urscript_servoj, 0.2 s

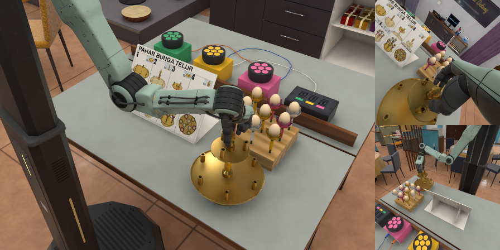R joints 75 24 88 40 -110 -80, 332 -454 259, 0 -1 -100, 94 35 0, 46, tips 19 24 149, 31 88 150, 8 89 150, -13 48 79. Torso joints 837. Base. Camera -371 -978 1060, 52 54 -66, 72 -69 0
servoj([1.3006, 0.4218, 1.5330, 0.6949, -1.9179, -1.4002])
rq_move(154)
set_thumb([0.019, 0.024, 0.149])
set_index([0.031, 0.088, 0.150])
set_middle([0.008, 0.089, 0.150])
set_ring([-0.013, 0.048, 0.079])
set_torso([0.837])
set_base([0.000, 0.000, 0.0000])

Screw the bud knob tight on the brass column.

servoj([1.3010, 0.4302, 1.5168, 0.6974, -1.9259, -1.4088])
set_thumb([0.019, 0.023, 0.149])
set_index([0.031, 0.087, 0.150])
set_base([0.000, 0.000, -0.0001])
